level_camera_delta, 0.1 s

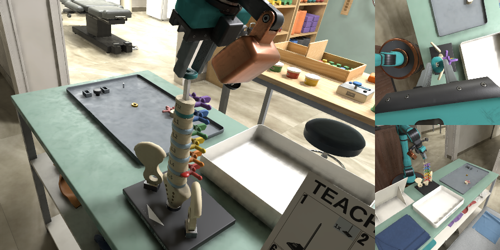R 20 156 447, -25 92 30, 78 0 63, 28. Camera 1268, 5 52 85, 99 -10 0

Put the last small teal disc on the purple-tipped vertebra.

R500523500500500500472
